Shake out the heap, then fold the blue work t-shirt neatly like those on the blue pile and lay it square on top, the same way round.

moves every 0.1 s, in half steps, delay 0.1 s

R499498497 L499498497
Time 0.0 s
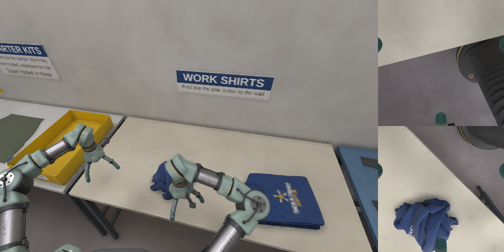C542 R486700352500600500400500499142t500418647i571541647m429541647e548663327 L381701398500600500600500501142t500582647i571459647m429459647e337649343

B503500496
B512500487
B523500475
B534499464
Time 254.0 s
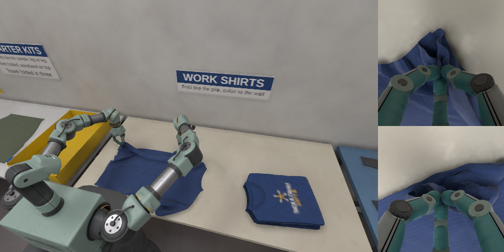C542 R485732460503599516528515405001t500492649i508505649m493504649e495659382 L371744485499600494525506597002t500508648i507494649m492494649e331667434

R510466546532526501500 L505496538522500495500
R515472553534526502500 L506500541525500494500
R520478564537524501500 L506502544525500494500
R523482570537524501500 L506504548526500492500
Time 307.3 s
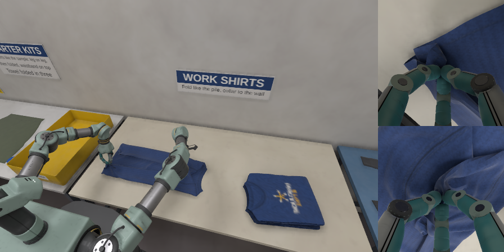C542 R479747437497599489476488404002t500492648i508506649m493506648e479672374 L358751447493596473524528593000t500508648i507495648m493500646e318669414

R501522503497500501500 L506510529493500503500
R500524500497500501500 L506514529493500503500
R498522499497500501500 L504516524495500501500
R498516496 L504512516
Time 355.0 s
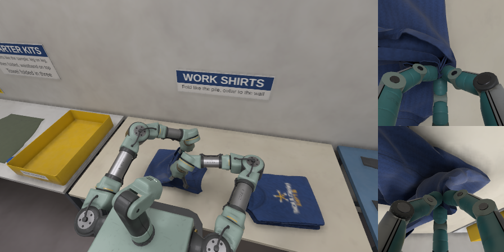C542 R472732406463587532409460504003t500494648i509506648m490505647e560676374 L484732453476588542479454586003t500508646i509493645m493495648e436651405

R558542481501498510500 L557542479501498510500
R558542481501498510500 L557542479501498510500e578568479
R558542481501498510500 L557542479501498510500e574576477
R554540481500498512500 L554540481502498508500e567580478
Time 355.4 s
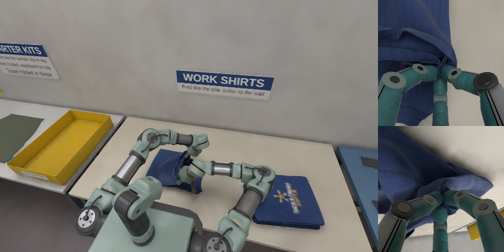C542 R481738403458585531411455503003t500494648i509506648m490505647e571684366 L493739450471586542480452585003t500509646i509493645m493495648e448658402

R540530484 L539528486e551562482
R522516490501500505500 L520516491502500504500
hold
hold
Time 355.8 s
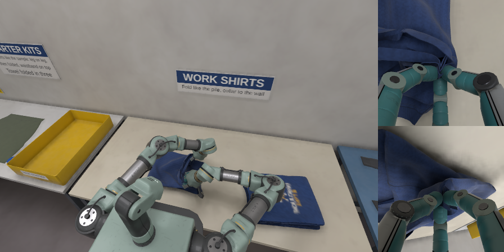C542 R487743401453583531413450502003t500494648i509506648m490505647e579690358 L499743448467585542481451585003t500508646i509493645m493495648e456667399

L497496498500500500500
hold
hold
hold
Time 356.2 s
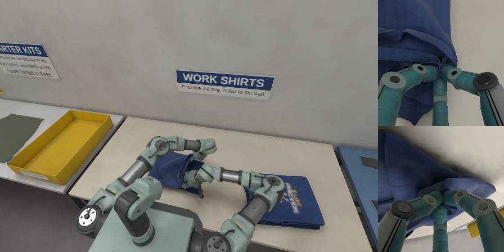C542 R487743401453583532413450502003t500494648i509506648m490505647e579690357 L499743448467585542482451585003t500508646i509493645m493495648e457668398

L497498498
R498498499 L497498498
R508504495 L505504496
R517510491 L513508494
R526514488 L520514491503500499500e522536490
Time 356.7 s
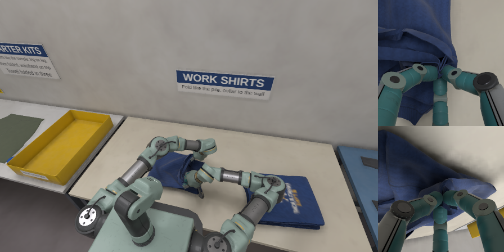C542 R488744401454583532413450502003t500494648i509506648m490505647e580690357 L499744448467585542481451585003t500508646i509493645m493495648e457668398

R530516485502500501500 L523516488e526540488
R530518485 L523518488e527542486
R530520485501500503500 L525518489503500499500e526544483
R530518485501500503500 L525518489e529544480
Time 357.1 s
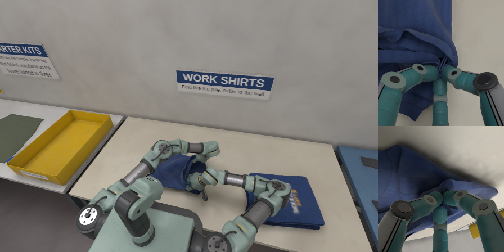C542 R492747399453582532413450502003t500494648i509506648m490505647e583692353 L503747447467584543481450585003t500508646i509493645m493495648e460672397

R530518485 L525518489503502499500e531540479
R528520484503500502500 L523518488e532538477
R527518486503500502500 L523516488e533536476
R521512489 L518512490
